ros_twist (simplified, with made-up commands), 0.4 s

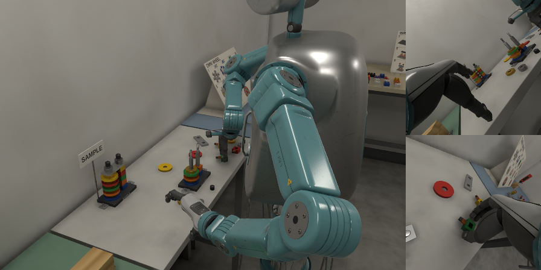R 292 -225 21, 0 0 -100, 39 -92 0, 40, tips 15 19 124, 21 74 125, 4 74 125. L 274 250 82, 55 -33 -77, -66 40 -64, 96, tips 15 12 123, 21 -106 124, 4 -106 125. Base. Camera -36 970 710, 30 -85 -44, -94 -33 0

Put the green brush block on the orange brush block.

right_twist: {linear: {x: 0.000, y: 0.000, z: -0.003}, angular: {x: 0.00, y: 0.00, z: 0.00}}
right_gripper: {position: 0.040}
right_thumb: {thumb_x: 0.000, thumb_y: 0.000, thumb_z: 0.000}
right_index: {index_x: 0.000, index_y: 0.000, index_z: 0.000}
right_middle: {middle_x: 0.000, middle_y: 0.000, middle_z: 0.000}
left_twist: {linear: {x: 0.000, y: 0.000, z: 0.000}, angular: {x: 0.00, y: 0.00, z: 0.00}}
left_gripper: {position: 0.096}
left_thumb: {thumb_x: 0.000, thumb_y: 0.000, thumb_z: 0.000}
left_index: {index_x: 0.000, index_y: 0.000, index_z: 0.000}
left_middle: {middle_x: 0.000, middle_y: 0.000, middle_z: 0.000}
cmd_vel: {linear: {x: 0.000, y: 0.000}, angular: {z: 0.000}}
